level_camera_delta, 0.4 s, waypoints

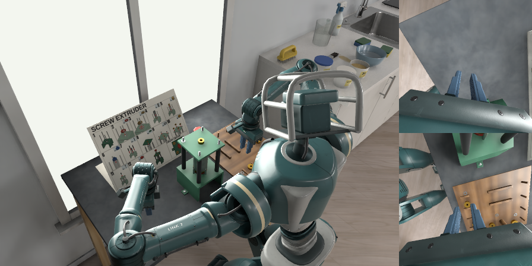R 208 930 920, 0 100 0, -62 0 78, 24. L -164 1006 675, -1 100 1, -13 -1 99, 22. Base. Camera 1090, 1 68 73, 100 -2 0

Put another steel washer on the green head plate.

R503650501501496501500 L500500500 B500500500
